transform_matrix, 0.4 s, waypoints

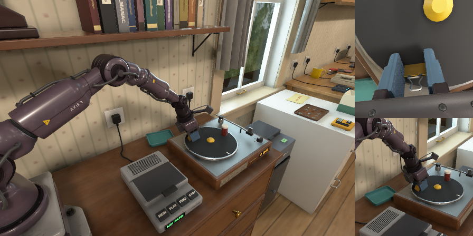R 584 76 92, 35 -11 -93, -30 -95 0, 29. Camera 125 -408 552, 53 69 -49, 79 -61 0
matrix: 0.886 -0.302 0.353 0.584 -0.281 -0.953 -0.110 0.076 0.370 -0.002 -0.929 0.092; gripper: 0.029

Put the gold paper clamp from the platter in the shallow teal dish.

matrix: 0.914 -0.177 0.366 0.571 -0.165 -0.984 -0.063 0.111 0.372 -0.003 -0.928 0.132; gripper: 0.022
